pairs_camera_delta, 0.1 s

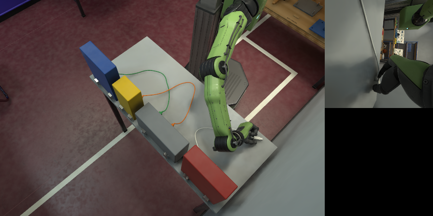R 410 133 1050, 78 43 45, 23 -87 44, 12, tips 15 28 125, 15 66 126, 7 43 74, -10 40 66. Camera 1029, -3 -44 -90

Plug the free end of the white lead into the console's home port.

position x=+0 y=+0 z=+0 grip=-7 thumb thumb_x=+0 thumb_y=+6 thumb_z=+0 index index_x=+1 index_y=-6 index_z=+0 middle middle_x=+0 middle_y=+0 middle_z=+0 ring ring_x=+0 ring_y=+0 ring_z=-1
